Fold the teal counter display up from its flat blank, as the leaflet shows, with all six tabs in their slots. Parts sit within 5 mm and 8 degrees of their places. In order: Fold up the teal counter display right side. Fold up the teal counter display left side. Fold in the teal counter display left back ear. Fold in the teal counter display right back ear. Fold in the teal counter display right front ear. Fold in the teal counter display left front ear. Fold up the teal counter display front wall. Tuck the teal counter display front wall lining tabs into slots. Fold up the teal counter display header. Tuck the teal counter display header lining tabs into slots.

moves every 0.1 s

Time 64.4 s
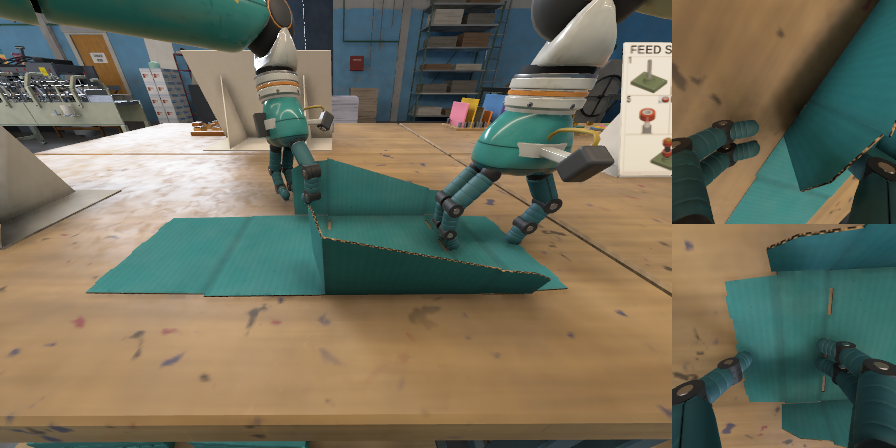C533 R548546311499600500400499499070t500456643i512543645m488542645e611482268 L485545333513597479552475418048t500533630i512468631m488469630e432482287 E500532

L515507496
L525502489
L517499485501497501500
Rt500502501 L503498482503494502500
L500498479504490503500
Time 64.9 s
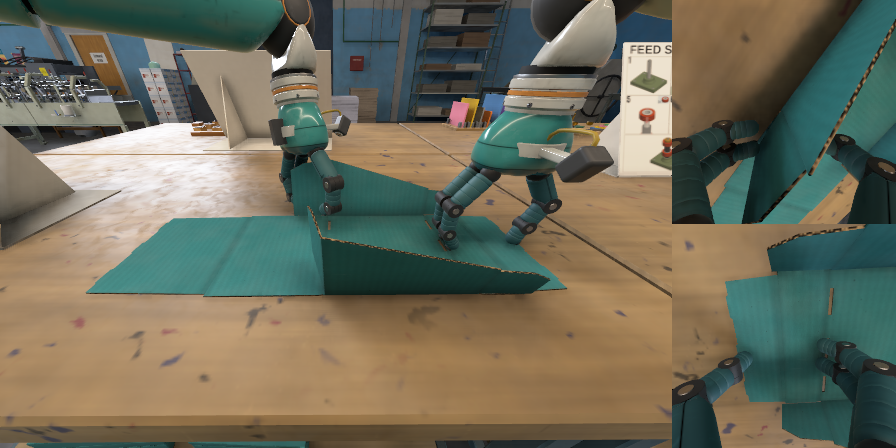C533 R548546311499600500400499499070t500456644i512543645m488543645e610482268 L492546327512598482556479420048t500533630i512468631m488469630e430483286 E500532

L505499479505488504500
Rm500501500 L509499482505487505500
L512499487504486504500
L514499491502486503500
Ri500502501 L516499492500487501500
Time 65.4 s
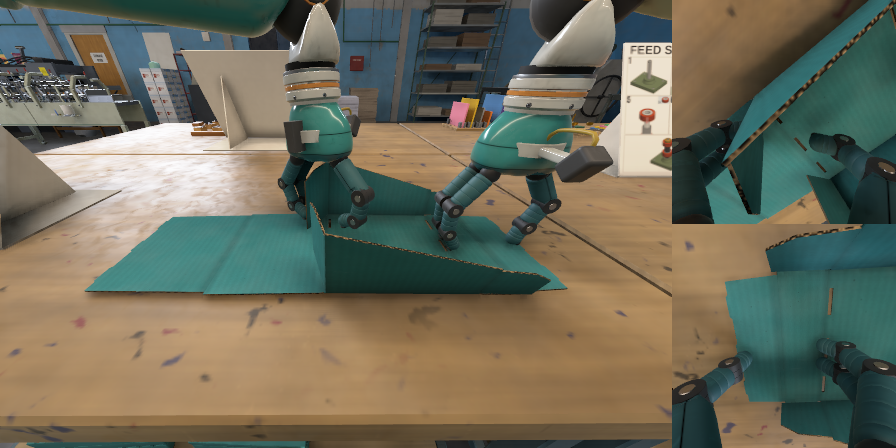C533 R548546311499600500400499499070t500456644i512543645m488543645e610482269 L498545318508599493577490437049t500533630i512466631m488468630e427481286 E500532

L517499495500489500500
Rm500499500 L519499497500492500500
L519500499500495500500i500503499
L518501502500497500500
L516501506500498500500i500504499
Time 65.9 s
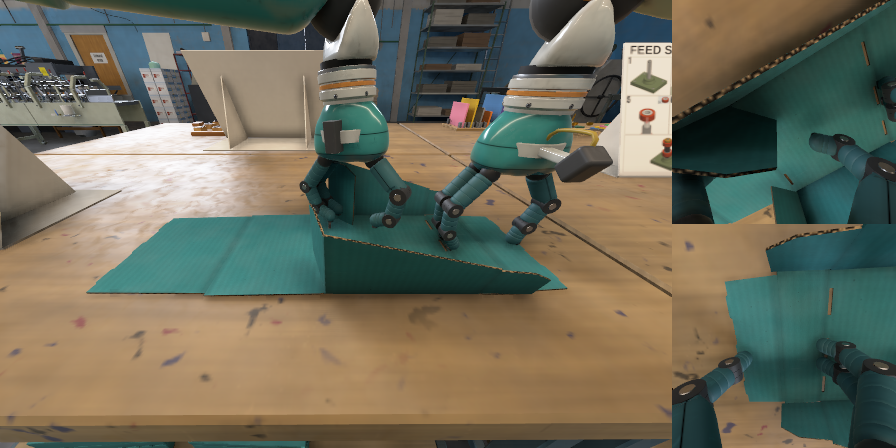C533 R548546311499600500400499499070t500456644i512543645m488543645e610482269 L507545317509599494584490447048t500533630i512467631m488468630e435481287 E500532

L515501507500499500500
R501509499 L509501505500499500500
L503501503
Rt500501500
L499501500
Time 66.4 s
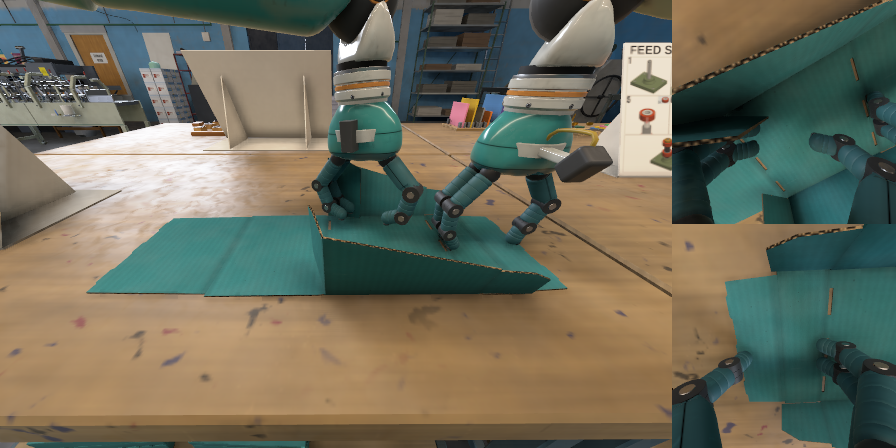C533 R548546311499600500400499499070t500456644i512543645m488543645e610482269 L510545318509599494585490448047t500533630i512469630m488468630e439481287 E500532

L492500497500502500500
Ri500503501 L484499495500503500500i500499500
L479500497499503500500i500499500
L479501500499504500500
L480502503500507500500i500499500
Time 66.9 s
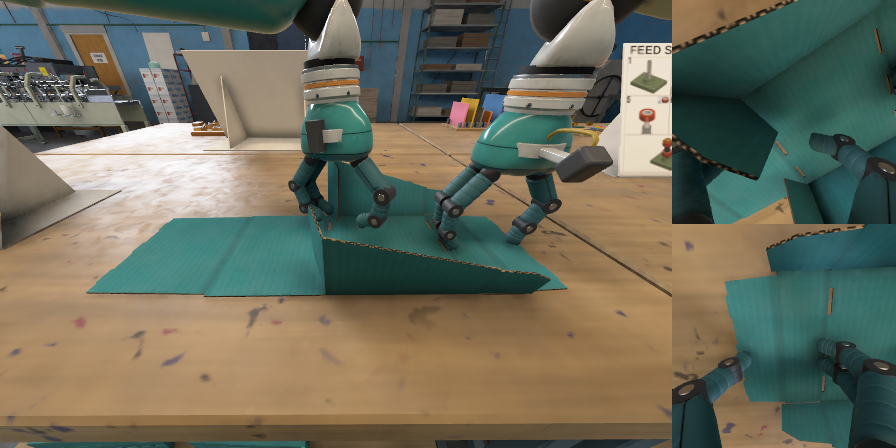C533 R548546311499600500400499499070t500456644i512543645m488543645e610482268 L501544317508599494581490443048t500533630i512469630m488468630e431481287 E500532

Rt500502501 L482502505500510500500
L486502506499511500500
L490501506499509500500
L495501504500505500500
hold
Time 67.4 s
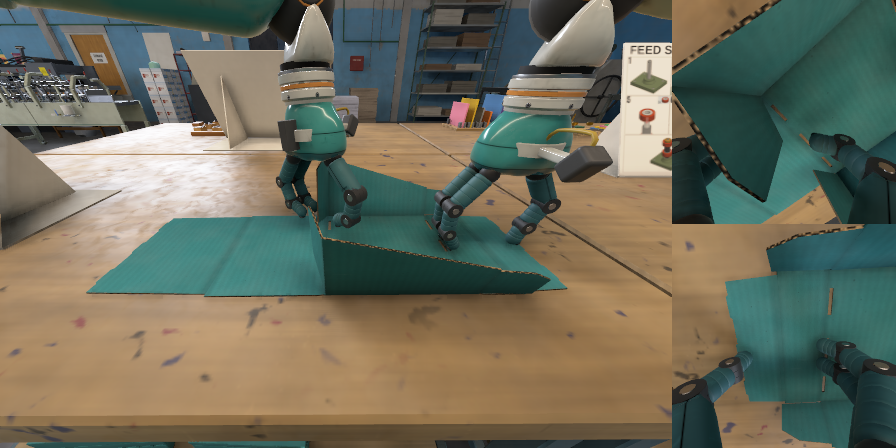C533 R548546311499600500400499499070t500456644i512543645m488543645e610482269 L495545319508599492572489431048t500533630i512468630m488468630e426481286 E500532

hold
hold
R501488499t500506494i500492489m500491489 L501477501t500503506i500491512m500491512
R501468500499499499500t500510489i500489486m500489486 L501453501t500508513i500492514m500492514
R499458505500495501500t500511488i500493494m500494495 L499444501500498500500t500510514
R498469507499489503500t500512495i500494501m500495501 L496454497500495501500t500507508i500496505m500496505
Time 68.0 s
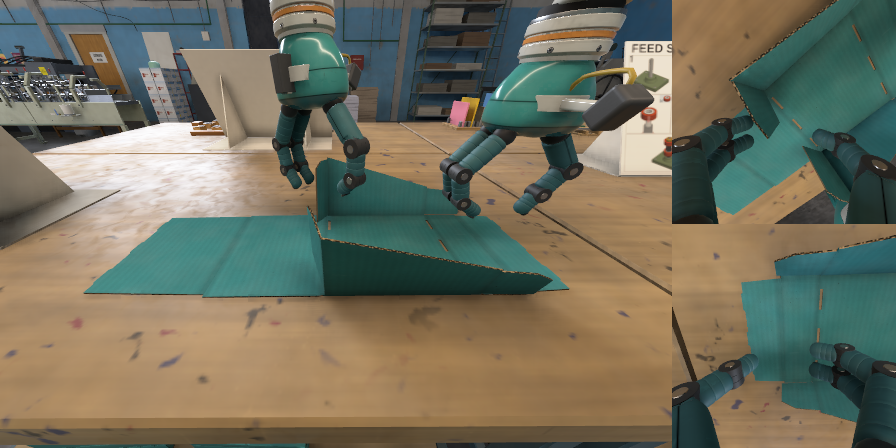C533 R548535311499600500400499496050t500466635i512533634m488533634e610476269 L495528319508599493573489432064t500541641i512460643m488459643e425472286 E500532

R499486513497481504500t500497500i500499496m500499496 L488474493500483503500t500505503
R498497519496473505500t500495500 L480492489501472504500t500501500m500498501
R497502521496470506500t500496496 L475502487501467504500t500499499
R497502521496470507500t500503498i500498500m500498500 L475502486501466504500t500499499
R498502521496470507500t500511495i500492497m500492497 L477505486501468504500
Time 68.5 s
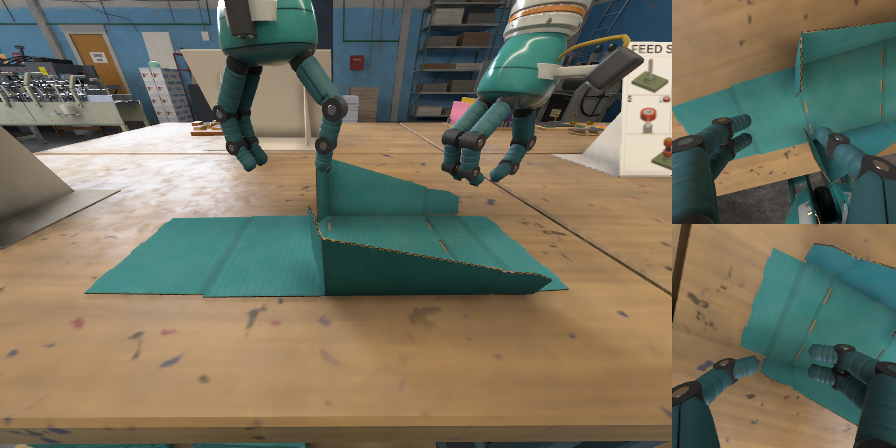C533 R547531320492599492411489456048t500466632i512532631m488531631e605477273 L486521314504600498595495468070t500544644i512457645m488457645e415467283 E500532

R498503521497470506500t500500499i500501500m500501500e480501513 L481512488501472504500
R498503521497470506500t500497499i500503500 L489530493500483503500e491509497
R497503520497472506500 L496544498
R498502512498483504500 L500532500
L500512500
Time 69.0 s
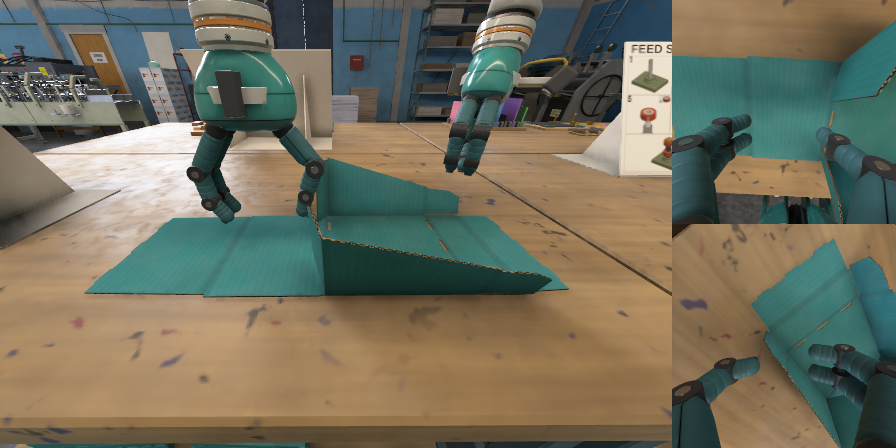C533 R546532330487597479448475418047t500468630i512532631m488532631e594478279 L479536310500600499600500501070t500544644i512457645m488457645e410472282 E500532

hold
hold
hold
hold
R501502500
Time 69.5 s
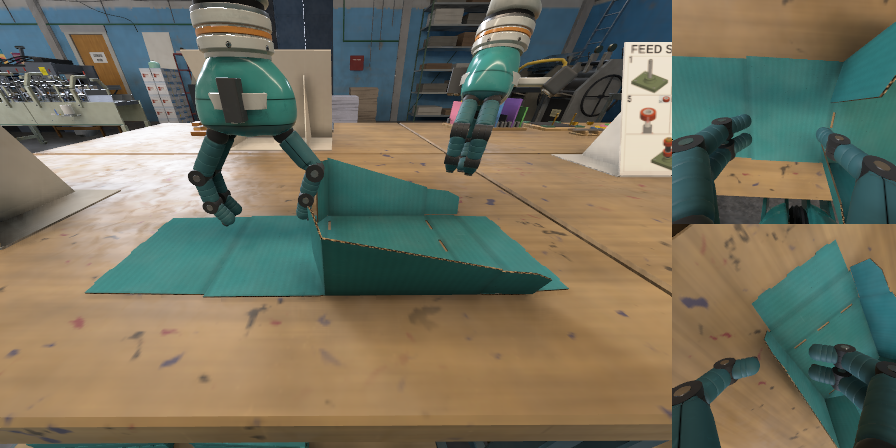C533 R546532330487597479449476418048t500467630i512532631m488532631e594478279 L479536310500600500600500501070t500544644i512457645m488457645e410472282 E500532

R501503500
hold
hold
hold
R500512501 L501516500
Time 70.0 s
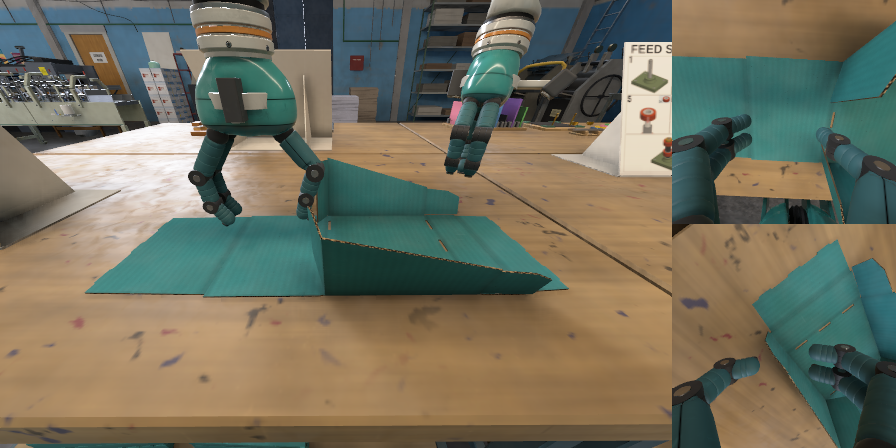C533 R546533330487597479449476418048t500467630i512532631m488532631e594478279 L479536310500600500600500501070t500544644i512457645m488457645e410472282 E500532

R500523501 L501530500
R500527500 L500528499
R500524501 L500515500
R500521500 L500510500
R498517499 L500509500
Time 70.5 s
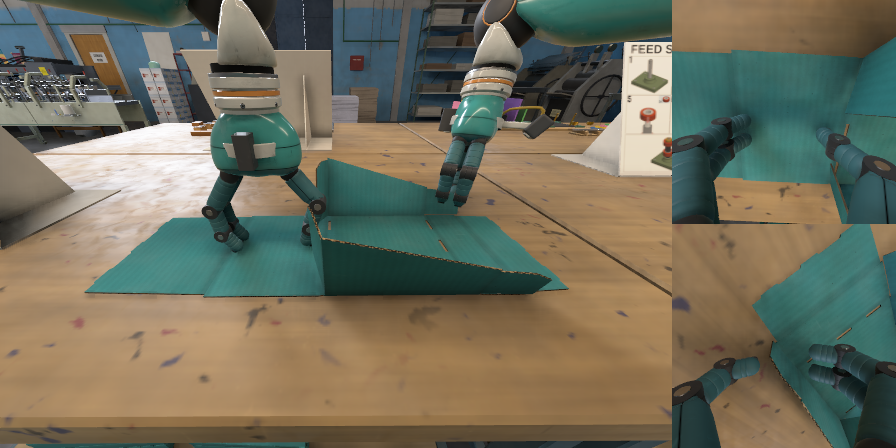C533 R546545331487597479449476418048t500467630i512532631m488532631e592484279 L479546310499600500600501501070t500544644i512457645m488456645e411478282 E500532

R491510496 L500509500t500500501
R484504493 Li500501501m500501501
R488500488502502499500 L499509500m500502501
R497499484503505498500 Li500502501
R499497483504510497500e520494491 Lt500501501
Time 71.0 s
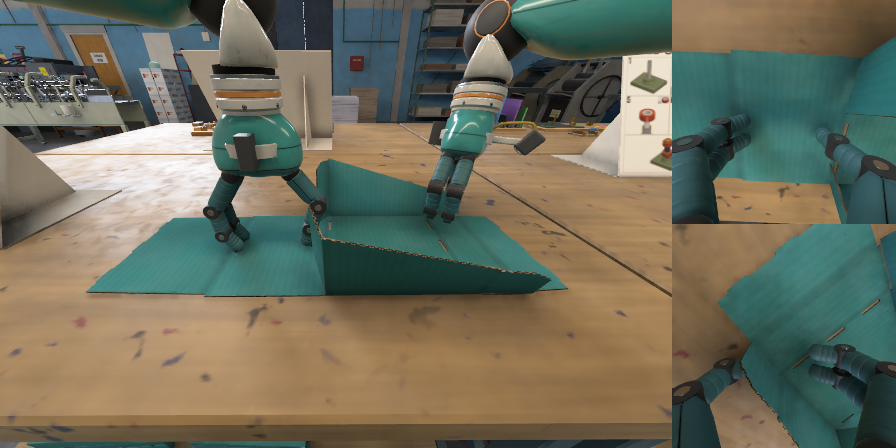C533 R541548325488598482445479419048t500467630i512532631m488532631e595487278 L479546310500600500600500501070t500543644i512456645m488456645e411478282 E500532

R494496484505513496500 Li500502501m500503501
R489495485506513496500 Lt500502501
R485496486505513496500t500500499 Li500503501
R481496490502514497500 L499510500
R479497494500513499500 Lm500504501
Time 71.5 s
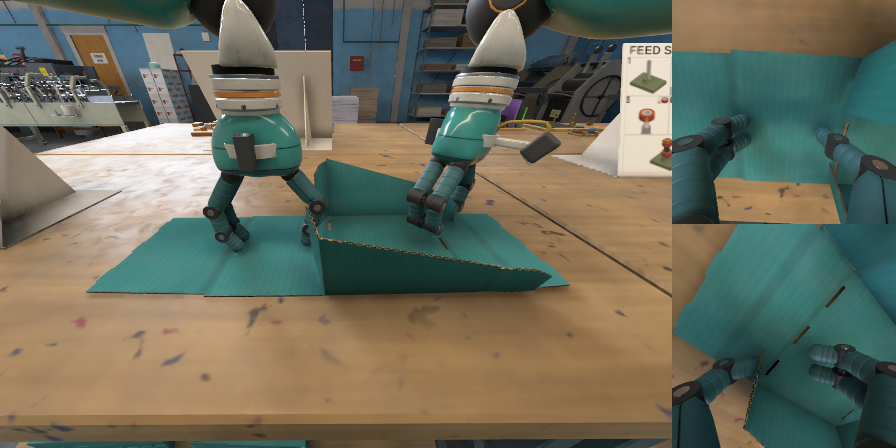C532 R536546318492599493427490432048t500467630i512532631m488532631e599484276 L479546310500600500600500501070t500544644i512456645m488456645e411478282 E500532

R478498498500511500500 Lt500502500i500503501
R478499502500508500500
R480500506500505500500
R482502508500503501500
R484503510500502501500
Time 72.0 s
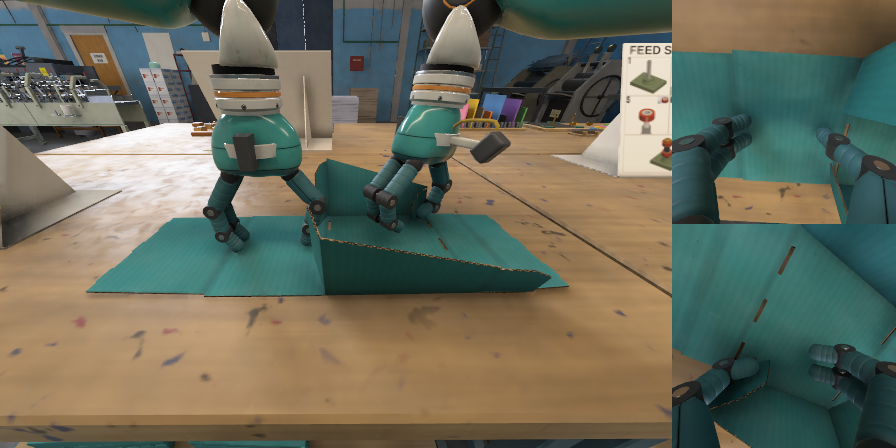C533 R524546318492599494417490445048t500467629i512532631m488532631e591486280 L479546310499600500600501501070t500544644i512457645m488457645e411478282 E500532

R487503511500502500500
R493502508
hold
hold
R501500500
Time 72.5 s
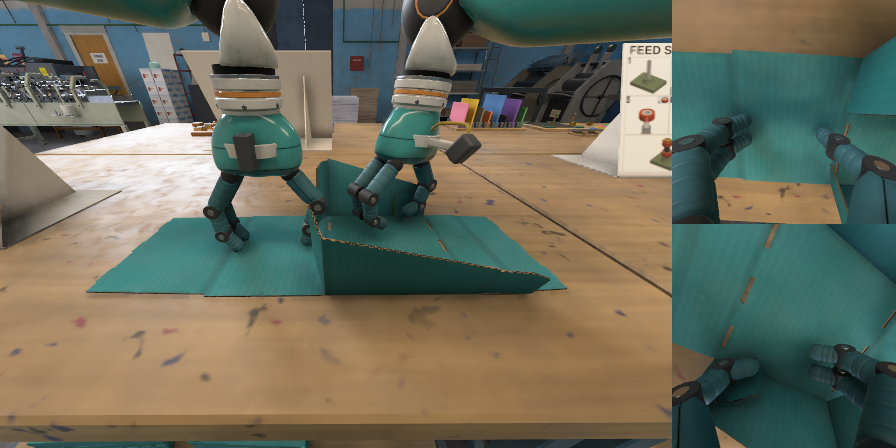C533 R520547321491599494416490447048t500467629i512532631m488532631e587486281 L479546310499600500600501501070t500544644i512457645m488457645e411478282 E500532

R507499495500499500500t500500501 Lt500501501m500504501
R515497491500497500500
R521497491500497500500
R523499494500496500500
R523500499499493500500
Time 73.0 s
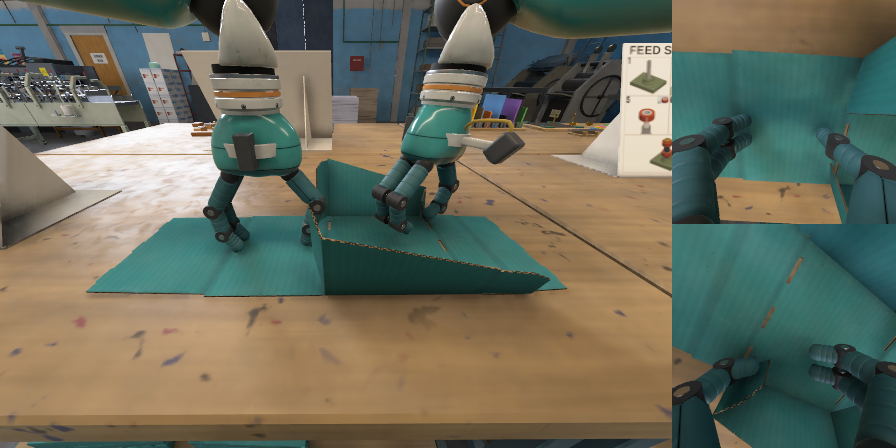C533 R527546317492600494418490443048t500467630i512532631m488532631e595485278 L479546310499600500600501501070t500544644i512457646m488457646e411478282 E500532

R522501502499489500500 Lm500504500
R519503505500489500500
R515503506500492500500 Li500502500
R508502505500495500500
Lt500501500
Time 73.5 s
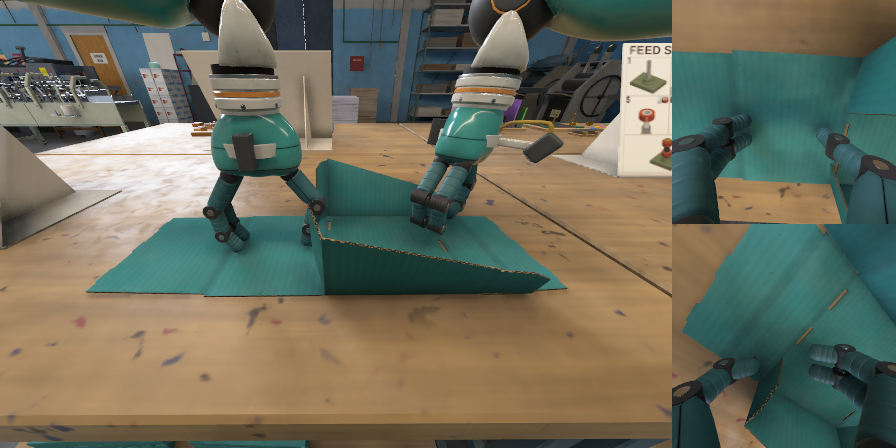C533 R537546318492599493429490430048t500467630i512532631m488532631e600485275 L479546310499600500600501501070t500544644i512457645m488457645e411478282 E500532

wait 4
R499500501
hold
R500500501
Lt500500501
Li500501501
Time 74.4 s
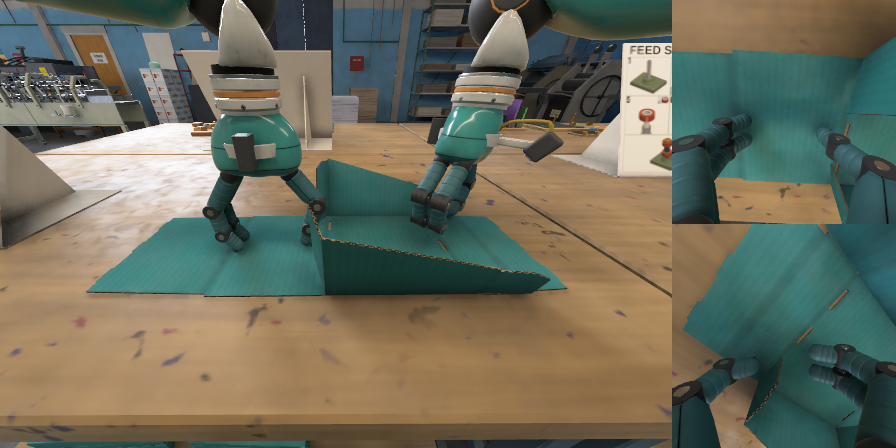C533 R537546318493599493429490430048t500467630i512532631m488532631e600485275 L479546310499600500600501501070t500545644i512457645m488457645e411478282 E500532

R500497502
R500477501e501485502 Lm500504501
R501459500499503500500e504476501
R503469493500514501500
R506490486500526502500
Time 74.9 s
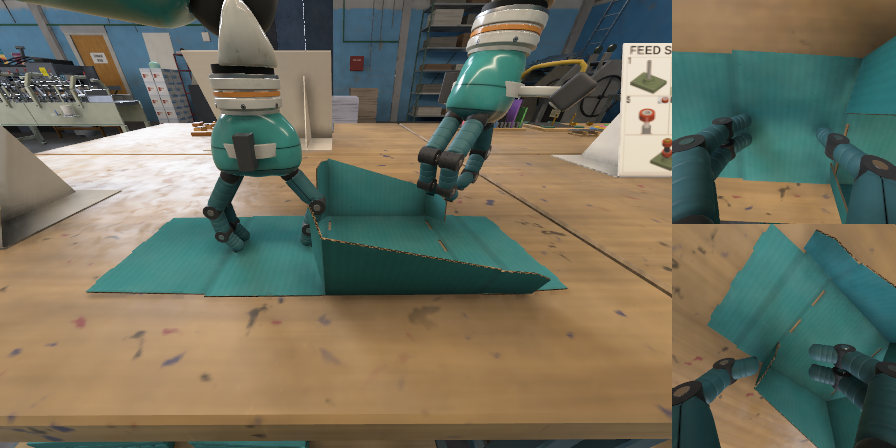C533 R538534317492599494423490437048t500467630i512532631m488532631e602478275 L479546310500600500600500501070t500544644i512457645m488457645e411478282 E500532

R507499483500532503500
R507501483500533504500
R506500483500533504500
R506500483499533503500 Lt500500499
R506500483499534503500
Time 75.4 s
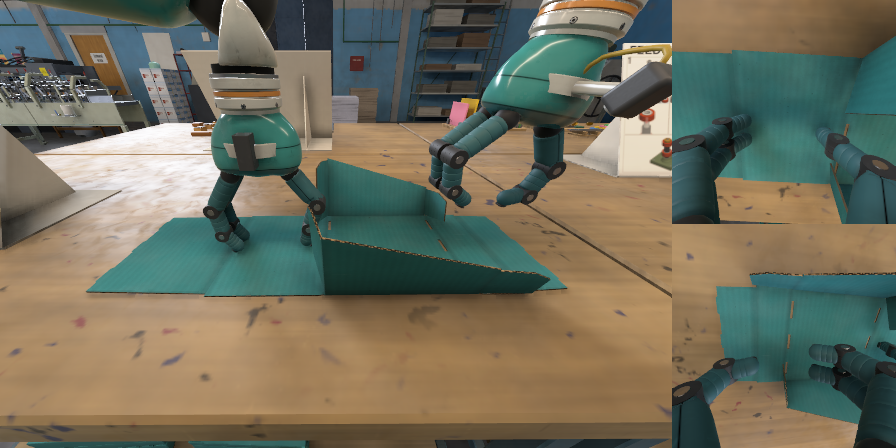C533 R541533307484599502401484493048t500467630i512532631m488532631e614478266 L479546310499600500600501501070t500544644i512457645m488457645e411478282 E500532

R506501483500534503500e517495484
R506500482500533503500
R506500482500533503500
R505501482500533503500 Lt500500501
R505500483500533504500
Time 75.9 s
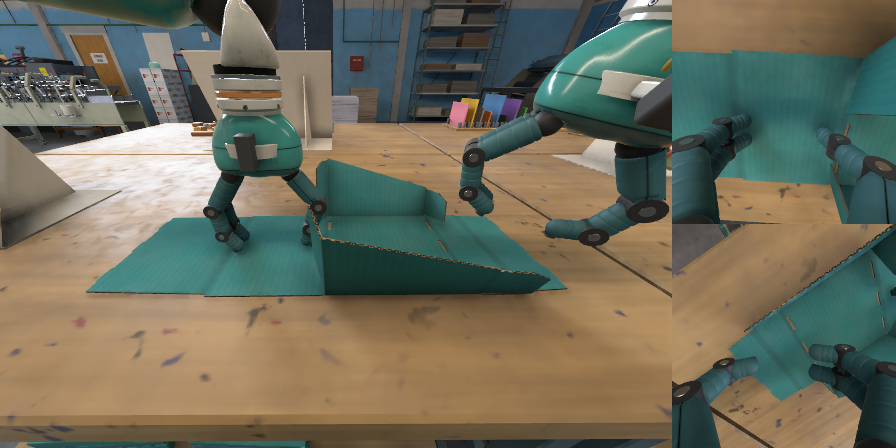C533 R544533297484598514418479552048t500467630i512532631m488532631e622476258 L479546310498600500600502501070t500544643i512457645m488457645e412478282 E500532

R506500483500533504500 Lt500499501m500505500
R506504484500531503500
R504522490499520502500 Li500502500
R501539497499508501500
R500535500
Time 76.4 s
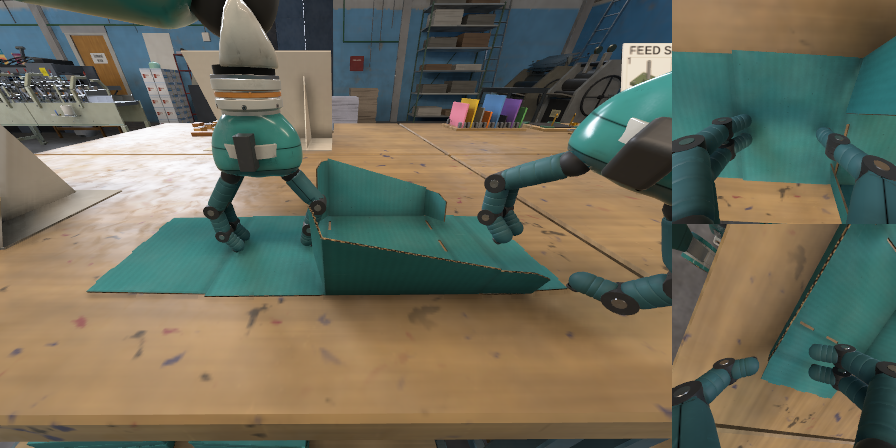C532 R547539290487597520448476582048t500467630i512532631m488532631e625481253 L479546310499600500600501501070t500544644i512457645m488457645e411478282 E500532

R499522502 Lt500499501
R491510506
R483504509
R488501514499497499500
R497500518497494498500
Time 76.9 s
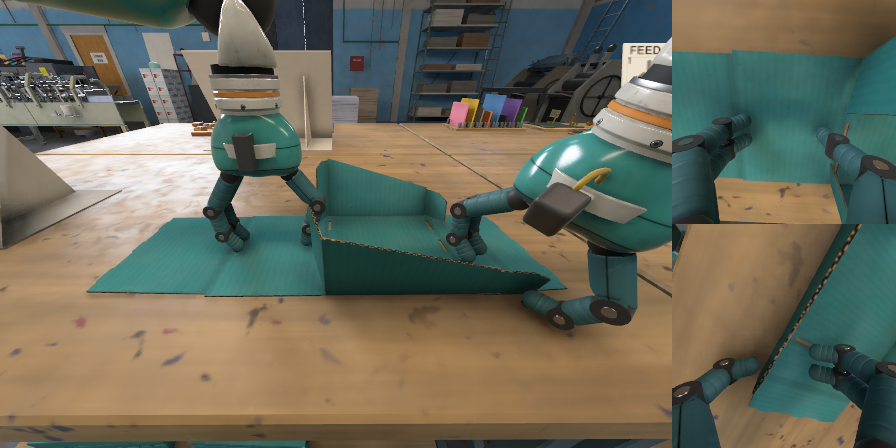C533 R542547293487597520447476581048t500467630i512532631m488532631e620487258 L479546310500600500600500501070t500544644i512457645m488457645e411478282 E500532

R499499519495491496500
R494498519495488495500
R488497518495486495500t500500499 Lt500499500i500502501m500505501
R484497516495486496500e477495522
R481498512497486497500
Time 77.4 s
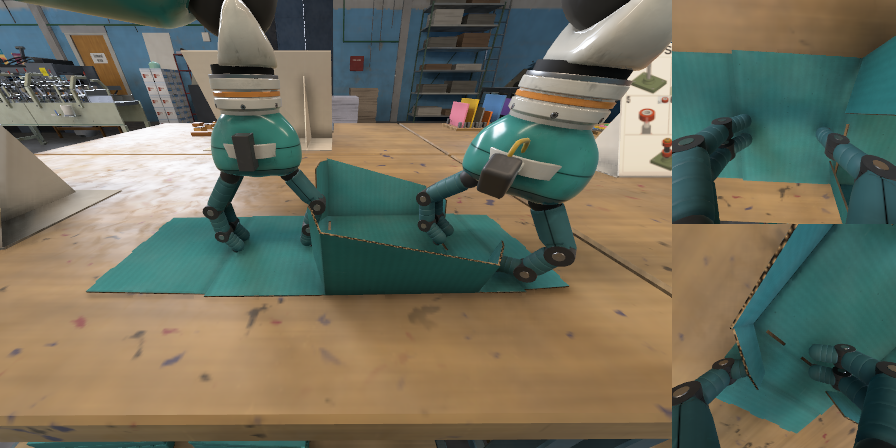C533 R539546302491599509430487571049t500466630i512532631m488532631e611485268 L479546310500600500600500501070t500544644i512457645m488457645e411478282 E500532

R479498508499487499500
R478499504500490500500t500501500
R478500501500492500500
R480501497500495500500
R482502494500497500500
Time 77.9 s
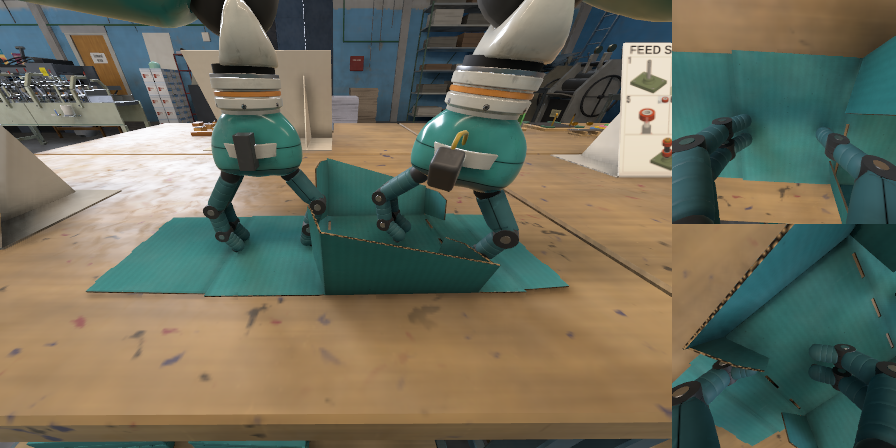C533 R527546304492599506417490555048t500467629i512532631m488532631e601486275 L479546310499600500600501501070t500544644i512457645m488457645e411478282 E500532

R484503492500498500500 Lt500498500
R487504491500498500500
R493503494
R498501498
hold
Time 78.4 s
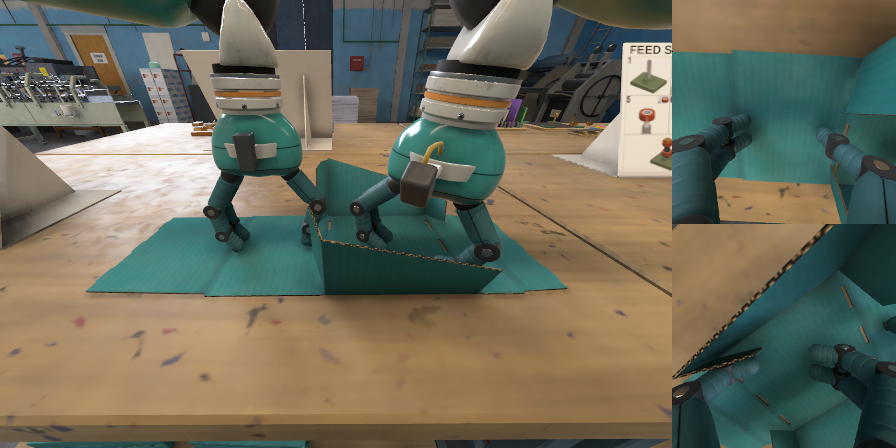C533 R521547300492599506415490552048t500467629i512532631m488532631e597487276 L479546310499600500600501501070t500544644i512457645m488457645e411478282 E500532

R501501502
R507499507500501501500
R514498512500503501500
R520498512500503500500
R523499509500504500500 Lm500506500
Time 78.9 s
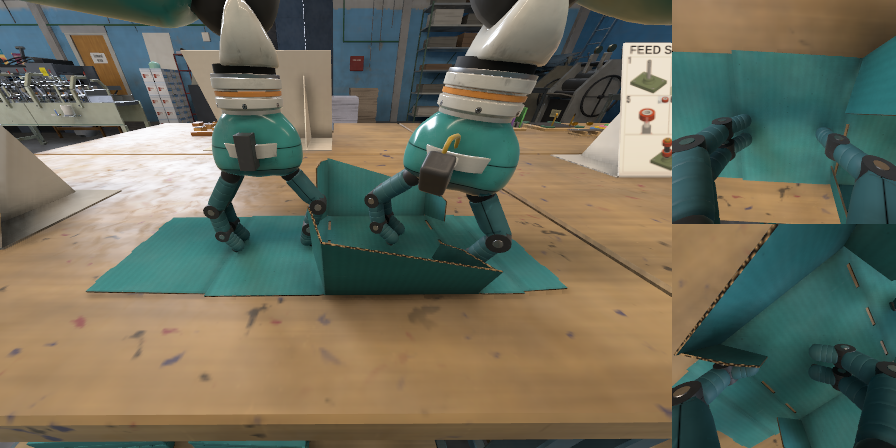C533 R526546303491599506417489555048t500467629i512532631m488532631e601486274 L479546310499600500600501501070t500544644i512457645m488457645e411478282 E500532

R524500504500508500500
R523501500499511500500
R519502498499510500500
R514502497500508500500 Lt500498501i500503500
R507502498500505499500
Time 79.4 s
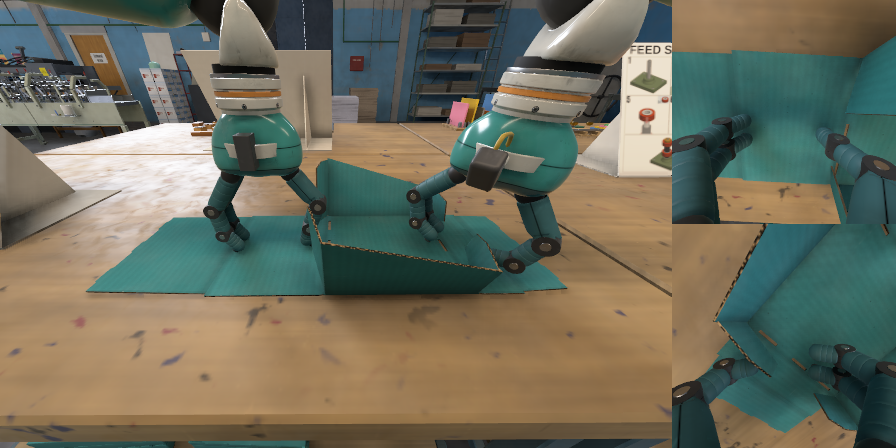C533 R537546303492599507427489568048t500467629i512532631m488532631e610485268 L479546310499600500600501501070t500544644i512457645m488457645e411478282 E500532

hold
R500501501500500500500
hold
R500497501t500503500i500496500m500496500 L500506500t500496496i500506494m500506494
R499479501t500504500i500495500m500495500 L500486500t500492491i500512485m500512485
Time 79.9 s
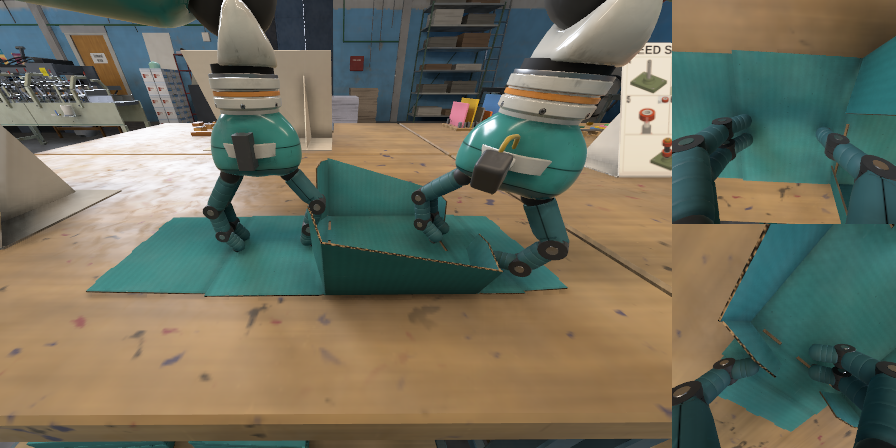C533 R538546303492599507428489569048t500467629i512532631m488532631e610485268 L479546310500600500600500501069t500544644i512457645m488458645e411478282 E500532

R499462499500499500500i500495500m500495500 L499462500t500488486i500511487m500510487
R497464490499492499500t500506500i500495500m500495500 L500445500t500490489i500509492m500508492
R494477480497484498500t500503499i500498499m500498499 L502448501i500504497
R492490473495477498500t500507498i500495498m500495498e496491504 L512467515t500497498i500505499m500505499
R490498469494472498500t500499500i500499500m500499500 L523485531t500497499
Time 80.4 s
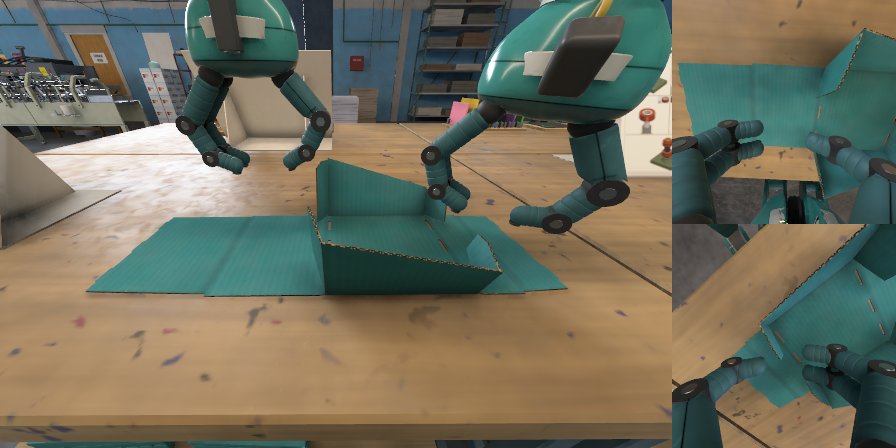C533 R536531297493600504417492556035t500474629i512525630m488525630e610477270 L480524311500600500600500501040t500529630i512472631m488472631e413466283 E500532

R490501467494470497500t500504499i500495499m500495499 L531496539t500503503m500503499
R488500467495470497500t500499501i500500501m500500501 L534499542t500493497i500508497m500508497
R486503470496474498500t500503499i500497499m500497499 L533501542t500496498i500502499m500502499
R483507475496480498500t500499501i500502501m500502501 L531502540t500491496i500505499m500505499
R482519484497487499500 L535507534504500499500t500500501i500497502m500497502
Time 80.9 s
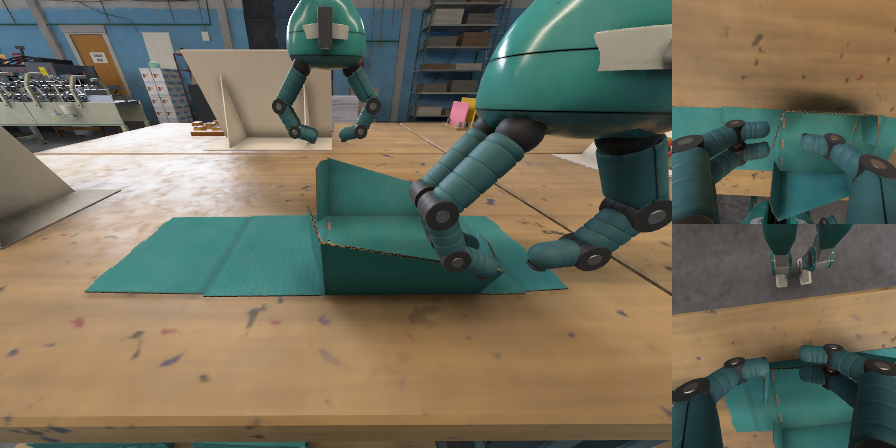C533 R528531278499600493400500504028t500477628i512522630m488522630e602478275 L499521335500600499600500501028t500524628i512479629m488479629e442466288 E500532

R483532494 L541513526507500500500
R489527498 L546518519509500500500i500497501
R496511499 L549521515510500500500
R499502500500500500500 L535531509508500500500
L518544504505500500500
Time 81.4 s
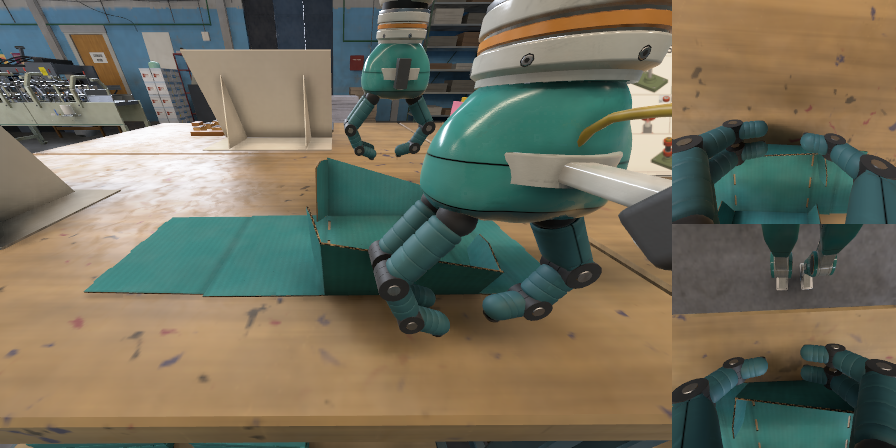C533 R523541276500600491400500499031t500476629i512524631m488524631e597484277 L521532344500599511600500501031t500525629i512476631m488476631e471471282 E500532

L505536503
L501514502
hold
hold
hold
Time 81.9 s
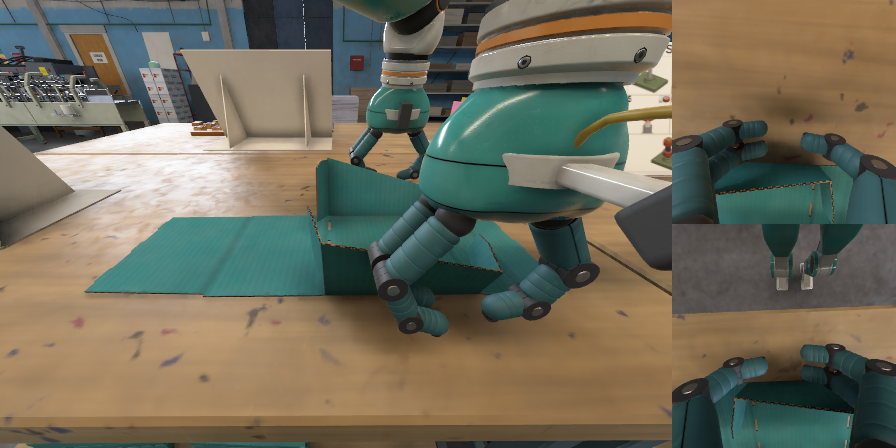C533 R523541276500600491400500499031t500475629i512524631m488524631e597484277 L523541345500599514600500501032t500525629i512476631m488476631e475476280 E500532

hold
hold
L500501499
hold
hold
R500500494
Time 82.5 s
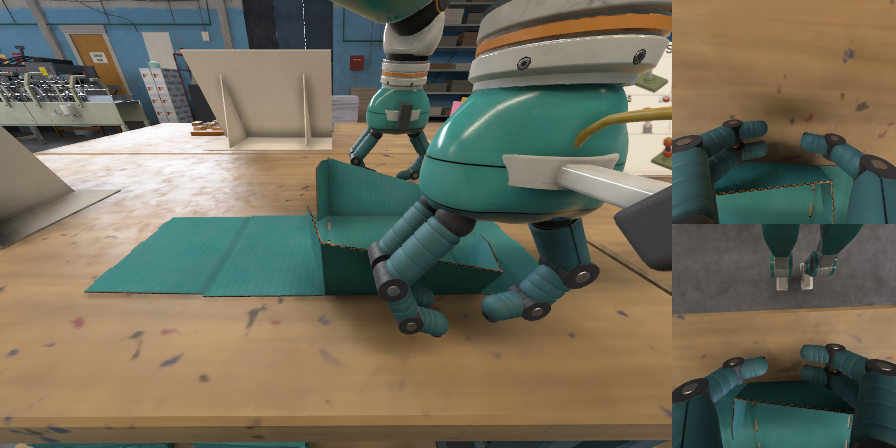C533 R523541276500600491400500499031t500475629i512524631m488524631e597484277 L523541345500599514600500501032t500525629i512476631m488476631e474476280 E500532

R500500490 L500501499
R500503500 L499503493499500500500
R499506513 L499506488497500500500
R499507520 L499507486496501500500
R500506520 L501507485496501500500
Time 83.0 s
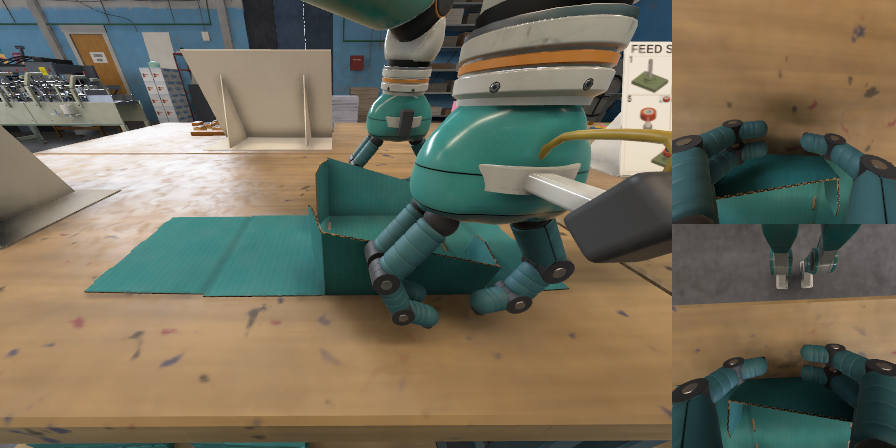C533 R523543280500600491400500499031t500475629i512524631m488524631e597485277 L522543340500600510600500500032t500525629i512476631m488476631e469477282 E500532

R500504514 L500504488
R500502509 L500501491
R500500505 L499500495
R500500503 L500500497
hold
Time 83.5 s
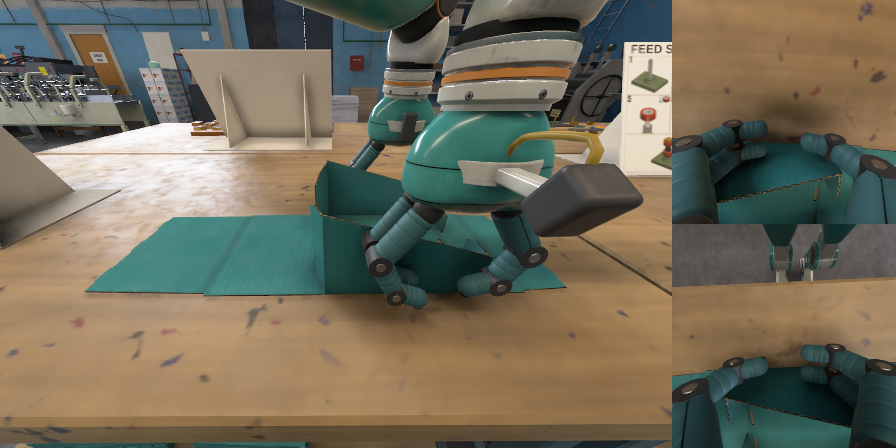C533 R523544284500600491400500499031t500475629i512524631m488524631e596486277 L522544336500600509600500500032t500525629i512476631m488476631e465477284 E500532

R500499499 L500500501
R500497494 L500498505
R501495490 L500495509501500500500
R501496492 L500496507
hold
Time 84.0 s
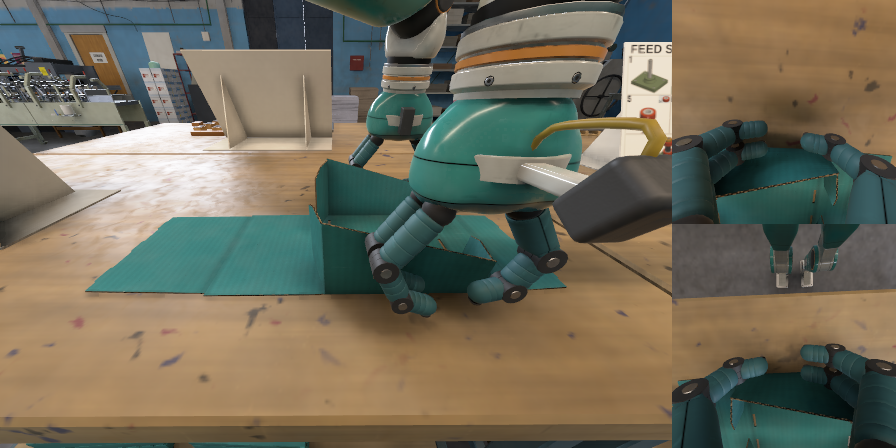C533 R523542281500600491400500499031t500475629i512524631m488524631e597485277 L522542339500600509600500500032t500525629i512476631m488476631e468477283 E500532

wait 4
R500500499 L500499500
hold
hold
R500500500
hold
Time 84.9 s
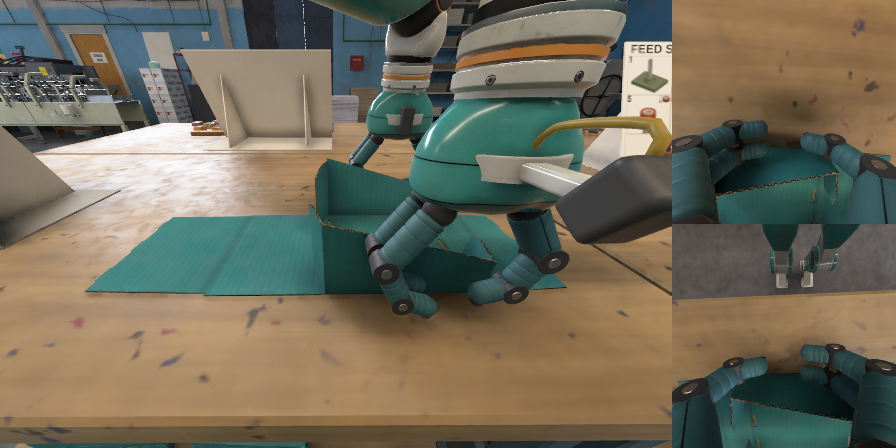C533 R523542281500600491400500499031t500475629i512524631m488524631e597485277 L522542339500600509600500500032t500525629i512476631m488476631e468476283 E500532

R500496500t500496500i500503500m500503500 L500496500t500503500i500497500m500497500
R501478501 L500476500t500510503i500488505m500488505
R507462502500499501500 L502455499t500513509i500484513m500484513
R524472510501496502500 L512456492498500500500t500514514
R540493517502493503500 L523471484496500500500m500494507
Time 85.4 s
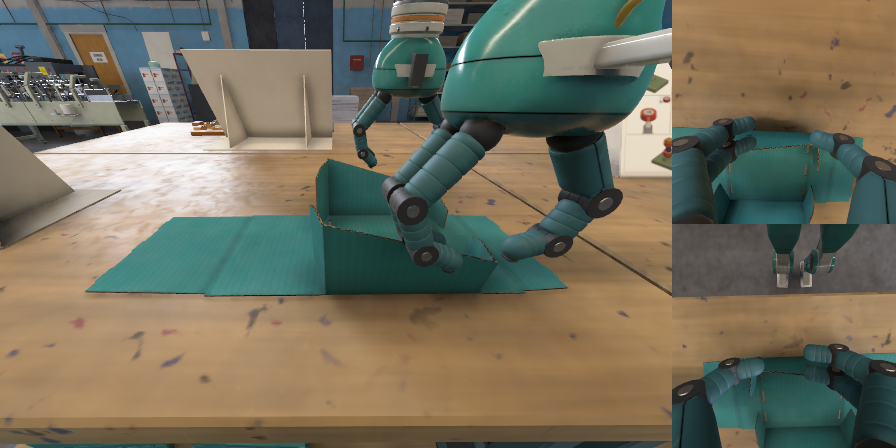C533 R525531282499600492400499498038t500472629i512526631m488527631e602478275 L523529338500600509600500500056t500536636i512463640m488463640e469468283 E500532

R541503517502493503500 L529486482495500500500i500496504m500496504
R533502514502494502500 L528495482495500500500t500502502m500497502
R528501513502494501500 L526500482496500500500
R525500512502495502500 L520503483497500500500
R522501510501496502500 L510508484t500501500
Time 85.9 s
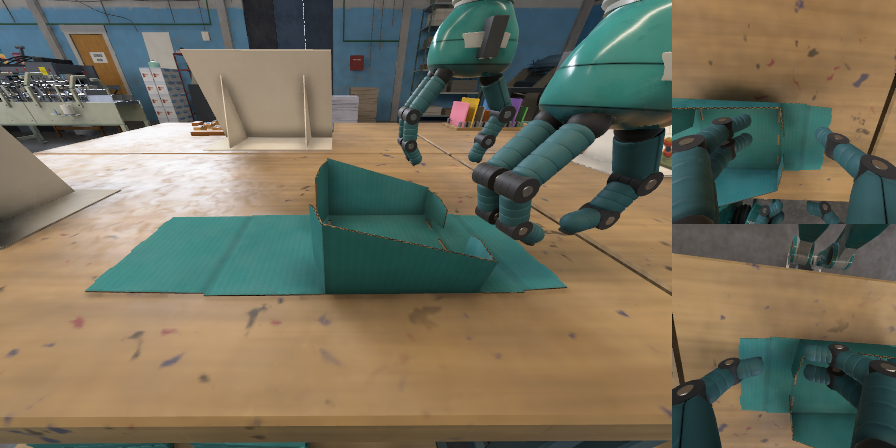C533 R546532291495600495401494485038t500472629i512527631m488527631e617476263 L538524327500600500600500500069t500543644i512457645m488457645e485467274 E500532

R519501508501496501500e512493487 L501512487t500501500
R518500509501496501500 L496513488
R518500509502497501500 L497512487
R518504507501497501500 L499512488
R516518507501497501500 L500507493
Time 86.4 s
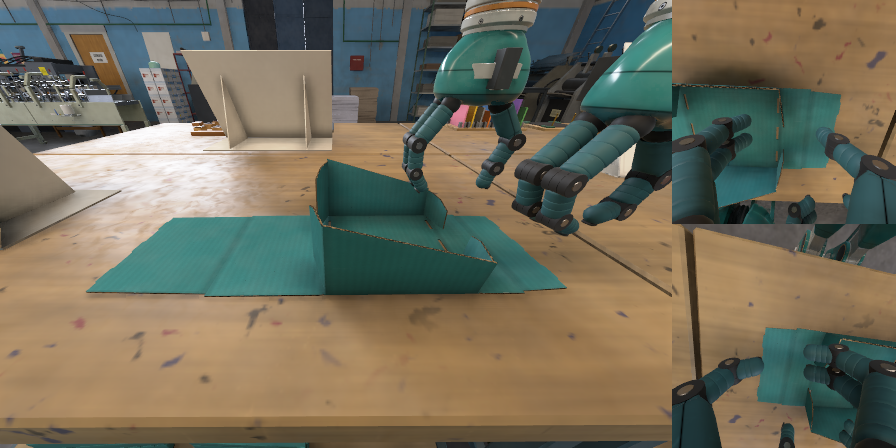C533 R555533295493600497403492478038t500472629i512527631m488527631e623474256 L538530321500600500600500500070t500544645i512457645m488457645e475470280 E500532

R513531506501498501500
R507523503 L499501500
R502508501
hold
hold
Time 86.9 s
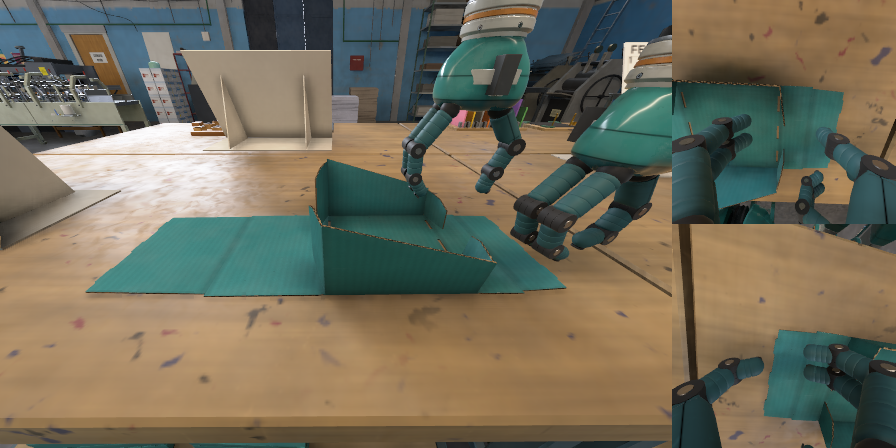C533 R559542297492600498403491476038t500472629i512527631m488527631e624478254 L538532320500600500600500500070t500544645i512457645m488457645e474471280 E500532

L500513500
L500526501
L500531502
L500528502500499500500
L500520501
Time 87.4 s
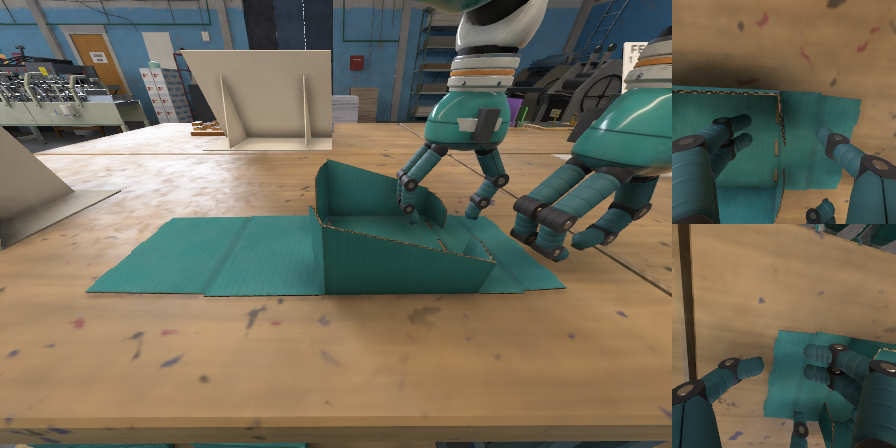C533 R559542297492600498403491476038t500472629i512527631m488527631e624478254 L538543320500600500600500501070t500544645i512457645m488457645e476477279 E500532

R500502500 L501513499500500500500
R500514501500499500500 L500509500
R499526502 L500510500
R498524502 L500510500
R498515502 L500510500
